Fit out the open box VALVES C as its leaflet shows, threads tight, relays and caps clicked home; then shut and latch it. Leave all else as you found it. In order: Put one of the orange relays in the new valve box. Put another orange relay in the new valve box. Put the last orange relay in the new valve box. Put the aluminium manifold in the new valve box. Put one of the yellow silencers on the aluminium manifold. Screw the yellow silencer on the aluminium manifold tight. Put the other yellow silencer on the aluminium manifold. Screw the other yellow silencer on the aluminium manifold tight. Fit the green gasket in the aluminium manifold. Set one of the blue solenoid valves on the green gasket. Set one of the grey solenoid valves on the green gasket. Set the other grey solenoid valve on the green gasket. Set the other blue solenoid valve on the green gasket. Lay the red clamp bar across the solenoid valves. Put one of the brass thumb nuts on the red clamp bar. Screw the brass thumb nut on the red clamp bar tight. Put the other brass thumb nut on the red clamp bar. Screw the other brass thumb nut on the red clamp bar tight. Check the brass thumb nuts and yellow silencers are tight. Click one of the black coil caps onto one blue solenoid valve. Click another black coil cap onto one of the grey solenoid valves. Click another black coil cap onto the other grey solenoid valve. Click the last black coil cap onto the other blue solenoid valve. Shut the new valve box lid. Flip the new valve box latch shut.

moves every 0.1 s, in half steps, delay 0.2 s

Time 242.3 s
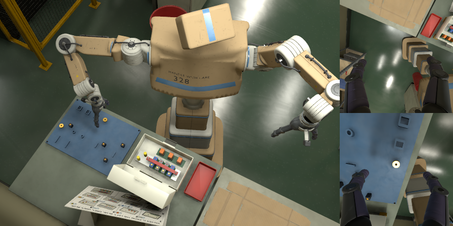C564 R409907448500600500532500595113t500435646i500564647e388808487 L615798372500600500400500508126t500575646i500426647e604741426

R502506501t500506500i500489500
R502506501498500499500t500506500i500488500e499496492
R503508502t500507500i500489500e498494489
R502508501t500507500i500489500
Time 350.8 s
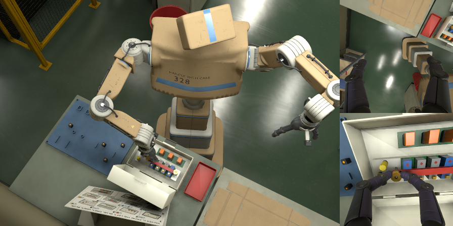C564 R472901386500600500580500440015t500484645i500515646e429806407 L616798372500600500400500508126t500575646i500426647e605741426

hold
R496498502500500500500
hold
R494498498t500524486i500463476
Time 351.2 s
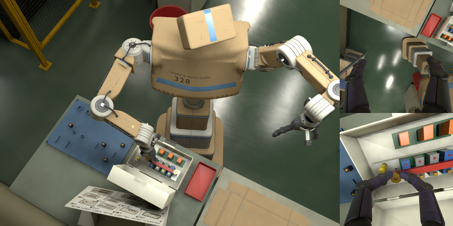C564 R472901386501600500572499431012t500485644i500513645e429807408 L616798372500600500400500508126t500575646i500426647e605741426

Rt500519490i500474483
hold
hold
Rt500515491i500479487
Rt500502498i500497498
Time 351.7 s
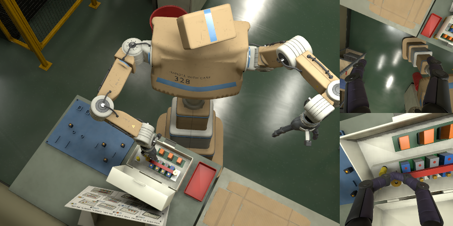C564 R473901387501600501573500431000t500494642i500501640e429807407 L616798372500600500400500508126t500575646i500426647e605741426

Rt500486503i500518505
Rt500481504i500525507
Rt500479505i500528507
Rt500490502i500525505
Ri500511501
Rt500501500i500503501
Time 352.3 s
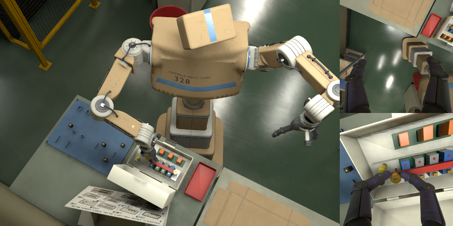C564 R472901386501600500572500431027t500477646i500520646e429807408 L615798372500600500400500508126t500575646i500426647e605741426

R498498503i500497500
R494496498i500495500
R487484498499504502500
R483464502499506502500t500502500
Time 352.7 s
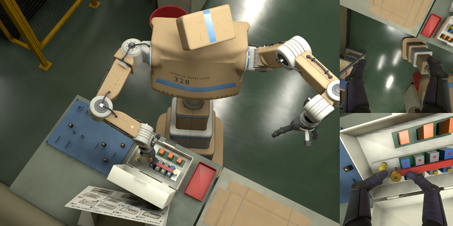C564 R472901386501600500572499431039t500474646i500529647e429807408 L615798372500600500400500508126t500575646i500426647e605741427

R466464509500512500500t500505500i500494500
R439480514500524500500t500502499i500498499
R438498513500524500500t500509497i500486496
R458512509500514500500t500501500i500498500
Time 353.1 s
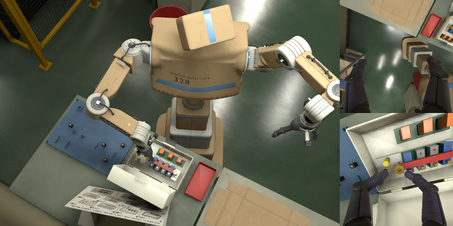C564 R467895386500600499569499427033t500476646i500525647e425803410 L615798372500600500400500508126t500575646i500426647e605741427

R481514506502506501500t500508498i500489497
Rt500513496i500483494
Rt500498501i500503501
Ri500508503
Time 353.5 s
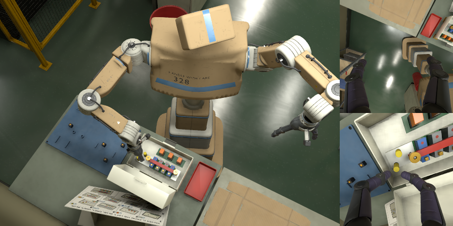C564 R458897387500600500559500419020t500481645i500517645e418805414 L615798372500600500400500508126t500575646i500426647e605741427

hold
hold
R502514501
R500528500500502500500t500505500i500495500
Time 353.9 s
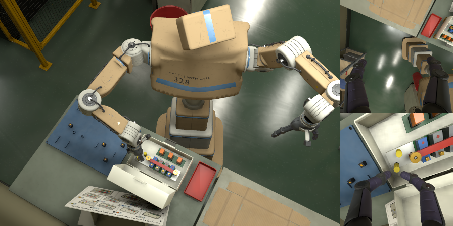C564 R458897387500600500559500419021t500480646i500518646e418805414 L615798372500600500400500508126t500575646i500426647e605741427

R500530500i500495500
R499528502t500505500i500495500
R500516503t500505500i500495500
Rt500501500i500495500
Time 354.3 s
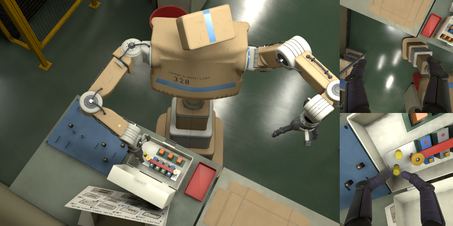C564 R458902387500600500559500419017t500483646i500517647e419808413 L615798372500600500400500508126t500575646i500426647e605741427

Rt500506498i500492497
R500498503498502499500t500517491i500475487
R500498503498514499500t500527485i500463476
R500496503500528500500t500527485i500463476e505500496
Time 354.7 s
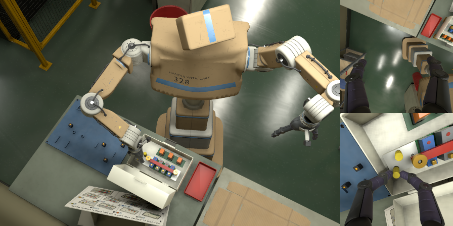C564 R458905387500600500558500419013t500485646i500514647e419810413 L615798372500600500400500508126t500575646i500426647e605741427

R500496503500534500500t500527485i500462475
R500496503500536500500t500528484i500460473
R500496503500536500500
R500496503500534500500
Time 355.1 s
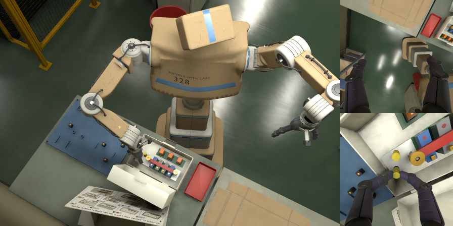C564 R458905387500600500544500410009t500487645i500512646e419810414 L615798372500600500400500508126t500575646i500426647e604741426

R500498503500494500500
hold
hold
hold
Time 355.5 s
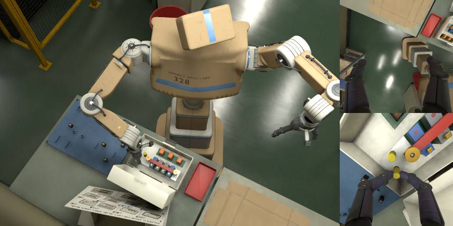C564 R458905387500600500531500405009t500487645i500513646e418811414 L615798372500600500400500508126t500575646i500426647e604741426

hold
Rt500521489i500468482
Rt500507497i500488495
Rt500499500i500501500
Rt500497500i500503500
Rt500495500i500505500
Rt500494500i500506500
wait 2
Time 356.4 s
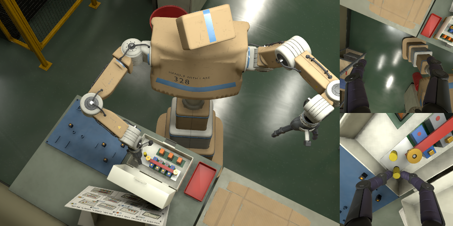C564 R458905387500600500534500406017t500483645i500517646e419811414 L615798372500600500400500508126t500575646i500426647e604741426

hold
R500496503
R500492503
R496474505500498500500
R489456512500490500500t500498500i500501500
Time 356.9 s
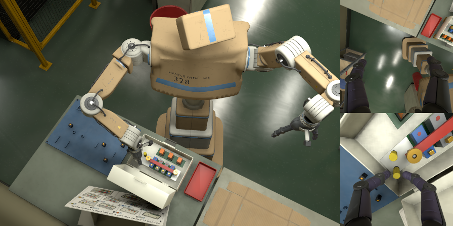C564 R458905387500600500534500406025t500479645i500521646e419811414 L615798372500600500400500508126t500575646i500426647e604741426

R462460534500464500500
R437476557500438500500
R425500569500430500500
R426522575500428500500e441502565
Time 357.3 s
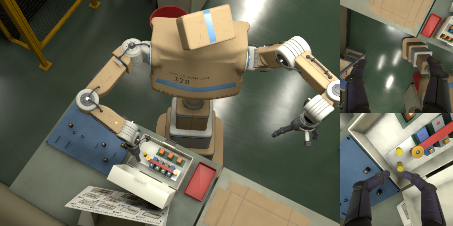C564 R454898391500600500546500411027t500478645i500521646e413807417 L615798372500600500400500508126t500575646i500426647e604741426

R442538567502440501500
R458544556502452501500
R475542536500470500500
R488530519500486500500
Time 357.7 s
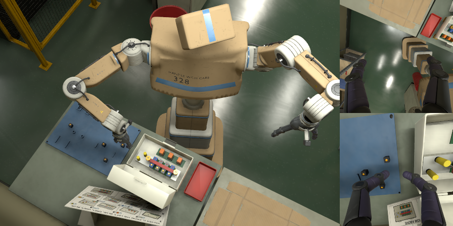C564 R439902405500600499583500445028t500477645i500522646e400807431 L615798372500600500400500508126t500575646i500426647e604741426

R497514508
R500502503
hold
hold
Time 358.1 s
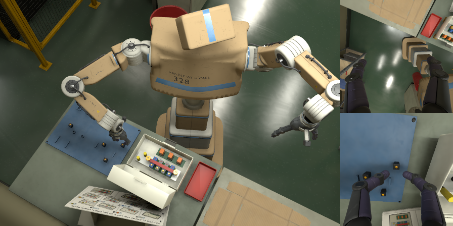C564 R435910410500600500591500458028t500477645i500522646e398811436 L615798372500600500400500508126t500575646i500426647e605741426

hold
hold
R503496500
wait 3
R502516504
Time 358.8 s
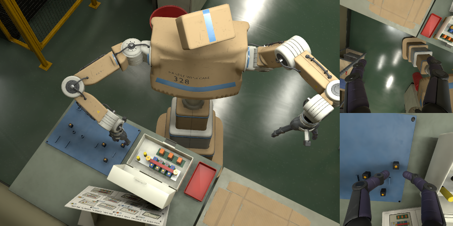C564 R435910410500600500590500457028t500477645i500522646e398811435 L615798372500600500400500508126t500575646i500426647e604741426

R501532506
R500538503
R500534503t500505500i500495500
R500528503t500509500
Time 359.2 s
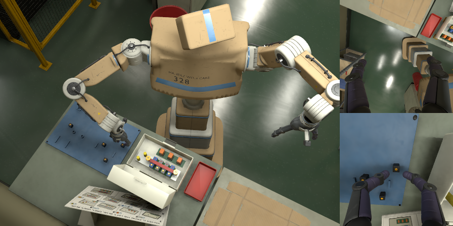C564 R435915410500600500590500457028t500477645i500522646e398813435 L615798372500600500400500508126t500575646i500426647e604741426

R500524503t500504500
R502514504t500504500i500495500
Rt500499500i500499500
Rt500511496i500484493
